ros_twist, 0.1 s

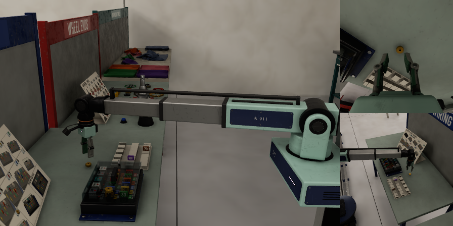R 926 -242 930, 1 0 -100, 67 -74 1, 40. Base. Camera 556 1092 1578, 0 -95 -32, -100 -1 2

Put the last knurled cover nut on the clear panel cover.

twist: {linear: {x: 0.004, y: -0.003, z: -0.014}, angular: {x: -0.01, y: 0.00, z: 0.07}}
gripper: {position: 0.040}
cmd_vel: {linear: {x: 0.000, y: 0.000}, angular: {z: 0.00}}
